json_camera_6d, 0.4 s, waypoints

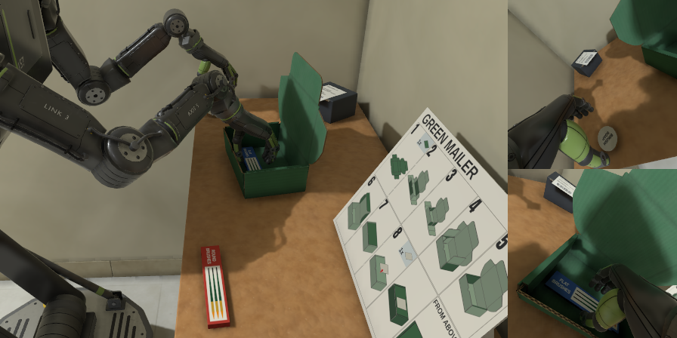R -1 -31 1169, -2 85 52, 97 -11 21, 46, tips 15 16 125, 21 77 125, 4 77 125, -13 78 122, -28 80 109. L -112 -237 1403, -2 85 52, -97 11 -22, 82, tips 15 2 124, 21 -95 126, 4 -95 125, -12 -95 121, -28 -95 107. Base. Camera 1422, 2 -85 -52
{"right": {"position": [-0.001, -0.031, 1.169], "rotation": [-0.240, -0.513, 0.824, 0.971, -0.111, 0.213], "gripper": 0.046, "thumb": [0.015, 0.016, 0.125], "index": [0.021, 0.077, 0.125], "middle": [0.004, 0.077, 0.125], "ring": [-0.013, 0.078, 0.122], "little": [-0.028, 0.080, 0.109]}, "left": {"position": [-0.112, -0.237, 1.403], "rotation": [0.242, 0.513, -0.823, -0.970, 0.109, -0.217], "gripper": 0.082, "thumb": [0.015, 0.002, 0.124], "index": [0.021, -0.095, 0.126], "middle": [0.004, -0.095, 0.125], "ring": [-0.012, -0.095, 0.121], "little": [-0.028, -0.095, 0.107]}, "base": [0.000, 0.000, 0.000]}

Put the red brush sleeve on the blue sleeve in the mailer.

{"right": {"position": [-0.006, -0.066, 1.098], "rotation": [-0.228, -0.513, 0.827, 0.973, -0.105, 0.204], "gripper": 0.045, "thumb": [0.016, 0.017, 0.125], "index": [0.021, 0.077, 0.125], "middle": [0.004, 0.078, 0.125], "ring": [-0.013, 0.078, 0.122], "little": [-0.028, 0.080, 0.109]}, "left": {"position": [-0.112, -0.238, 1.403], "rotation": [0.242, 0.514, -0.823, -0.970, 0.110, -0.217], "gripper": 0.081, "thumb": [0.015, 0.002, 0.124], "index": [0.021, -0.095, 0.126], "middle": [0.004, -0.095, 0.125], "ring": [-0.012, -0.095, 0.121], "little": [-0.028, -0.097, 0.106]}, "base": [0.000, 0.000, 0.000]}
